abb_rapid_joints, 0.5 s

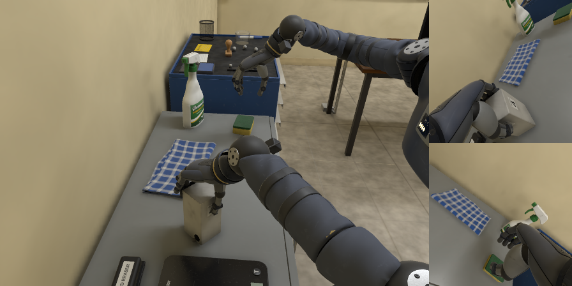R joints 55 73 -40 121 63 -82 45, 500 -343 191, 0 0 -100, 100 -7 0, 45, tips 15 17 124, 21 77 125, 4 77 125, -13 77 122, -28 79 110. L joints 75 38 -78 98 62 -52 18, 606 73 103, 13 -4 -99, -72 68 -12, 61, tips 15 -7 124, 21 -83 126, 4 -83 125, -13 -85 122, -28 -90 109. Torso joints 686. Camera 540 643 607, 6 -85 -53, -100 -8 1
T_ROB_R: MoveAbsJ [55.3,73.4,-40.5,120.9,63.2,-82.2,44.8], vmax, fine, tool0;
T_ROB_R: g_MoveTo 45.3;
T_ROB_R: Set_thumb [15.1,16.7,124.1];
T_ROB_R: Set_index [21.1,76.8,125.1];
T_ROB_R: Set_middle [3.8,77.2,125.0];
T_ROB_R: Set_ring [-12.6,77.0,121.7];
T_ROB_R: Set_little [-28.0,79.1,109.5];
T_ROB_L: MoveAbsJ [74.6,38.3,-78.2,97.6,62.0,-52.1,18.4], vmax, fine, tool0;
T_ROB_L: g_MoveTo 61.4;
T_ROB_L: Set_thumb [15.0,-6.8,124.5];
T_ROB_L: Set_index [21.0,-83.4,125.5];
T_ROB_L: Set_middle [4.1,-82.9,125.4];
T_ROB_L: Set_ring [-12.6,-85.3,122.0];
T_ROB_L: Set_little [-27.7,-90.0,109.0];
Set_torso [685.7];

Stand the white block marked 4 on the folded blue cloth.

T_ROB_R: Set_thumb [15.1,17.0,124.2];
T_ROB_R: Set_index [21.1,76.4,125.1];
T_ROB_R: Set_middle [3.8,76.7,125.0];
T_ROB_R: Set_ring [-12.5,77.1,121.7];
T_ROB_R: Set_little [-28.0,79.3,109.5];
T_ROB_L: g_MoveTo 44.2;
T_ROB_L: Set_thumb [15.6,-31.9,121.6];
T_ROB_L: Set_index [21.1,-71.5,124.5];
T_ROB_L: Set_middle [4.1,-75.6,124.5];
T_ROB_L: Set_ring [-12.6,-80.1,121.0];
T_ROB_L: Set_little [-27.8,-89.2,108.9];
